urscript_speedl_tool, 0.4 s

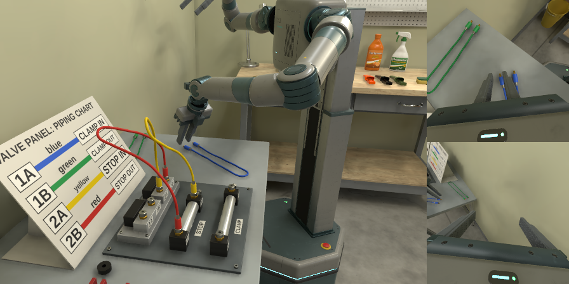R -116 67 1733, -68 64 -36, -57 -16 80, 128. L -112 505 1147, -31 87 38, 77 0 63, 28. Base. Camera 549, 0 41 91, 100 0 0

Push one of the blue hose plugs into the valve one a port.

speedl(in_tool([0.001, -0.002, -0.001, 0.00, 0.00, 0.00]), a=5) # right
rq_move(0) # right
speedl(in_tool([-0.028, 0.014, -0.045, 0.01, 0.41, 0.00]), a=5) # left
rq_move(198) # left
set_base([0.000, 0.000, 0.000])
